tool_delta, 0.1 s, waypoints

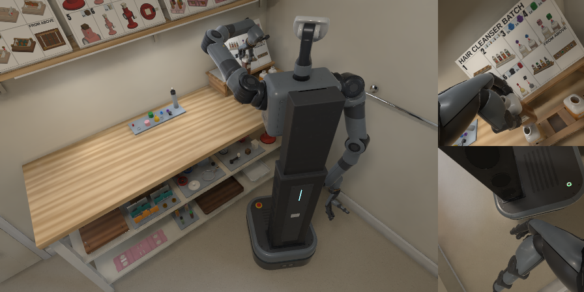R 605 1430 804, 46 46 -76, -54 82 17, 96, tips 17 -13 122, 29 106 123, 6 107 125, -18 107 121. L 113 778 1526, 0 100 0, 58 0 -82, 40, tips 17 -18 123, 26 -74 125, 6 -74 125, -14 -43 56. Base. Camera 1896, -5 70 71, 100 8 0

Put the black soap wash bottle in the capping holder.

R501500501500500500500t500500500 L532510500500500499486t503473493i499514497m500513496r500500500 B500500500
